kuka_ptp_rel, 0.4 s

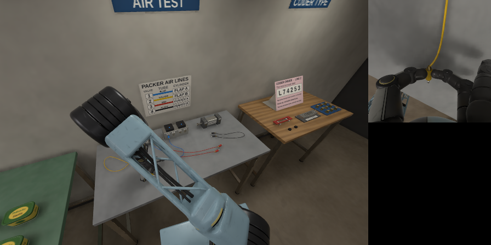R joints -49 48 -23 113 27 30 45, 558 270 26, -5 -11 -99, 80 -60 3, 6, tips 0 -17 157, 30 122 159, 0 13 159, -30 124 157. Torso joints 605. Base. Camera 22 182 915, 73 -19 -65, -26 -97 0

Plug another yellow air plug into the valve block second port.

PTP_REL {A1 3.09, A2 -3.84, A3 1.98, A4 2.40, A5 -4.24, A6 -3.85, A7 -9.48}
GRIP(0.0)
